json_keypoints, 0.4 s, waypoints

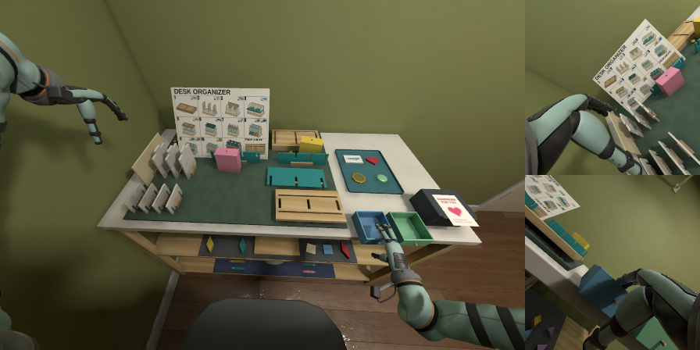R 362 -360 810, 69 -1 -72, 72 -11 69, 81, tips 12 -11 103, 17 89 104, 3 89 105. L 486 387 1141, 0 0 -100, -100 0 0, 81, tips 13 10 103, 18 -89 104, 3 -89 105. Base. Camera 131 3 1384, 66 3 -75, 4 -100 0
{"right": {"points": [278.4, -359.2, 896.3, 325.6, -355.0, 775.1, 397.6, -366.0, 844.5], "thumb": [12.3, -10.7, 103.0], "index": [17.3, 88.9, 104.0], "middle": [3.4, 89.5, 105.4]}, "left": {"points": [485.9, 386.6, 1261.1, 435.4, 386.6, 1141.2, 536.0, 386.6, 1141.0], "thumb": [12.7, 10.3, 103.3], "index": [17.8, -89.0, 104.3], "middle": [3.4, -89.5, 105.3]}, "base": [0.0, 0.0, 0.000]}

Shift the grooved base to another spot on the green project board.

{"right": {"points": [268.1, -358.6, 931.1, 315.3, -354.3, 810.0, 387.3, -365.4, 879.4], "thumb": [12.4, -10.9, 102.9], "index": [17.2, 88.9, 104.0], "middle": [3.5, 89.6, 104.7]}, "left": {"points": [485.7, 386.6, 1261.2, 435.2, 386.6, 1141.3, 535.8, 386.6, 1141.1]}, "base": [0.0, -0.2, 0.000]}
